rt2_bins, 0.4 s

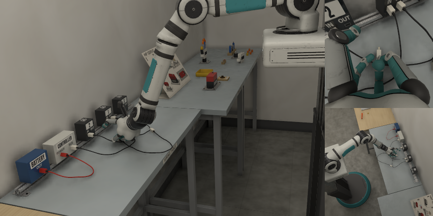R 745 53 28, 65 -48 -59, -73 -19 -65, 61, tips 0 -74 147, -13 4 122, 12 17 147, 13 -17 92, -19 -7 146. Base. Camera 179 1300 610, 27 -91 -33, -96 -26 -7

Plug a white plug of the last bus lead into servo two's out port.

0 129 127 121 126 126 126 156 128 128 128 128 128 128 128 128 128 128 128 128 128 128 128 128 128 128
